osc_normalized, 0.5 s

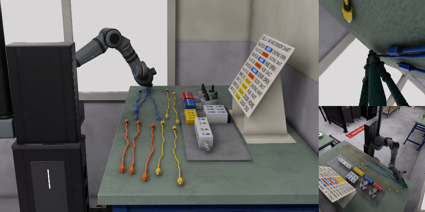R 711 -371 890, 87 -14 -47, -47 7 -88, 19. Base. Camera -1540 -415 1444, 96 -1 -29, -1 -100 -1

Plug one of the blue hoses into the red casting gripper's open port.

[-0.218, -0.127, 0.345, -0.229, 0.260, 0.268, 1.00, 0.000, 0.000, 0.000]
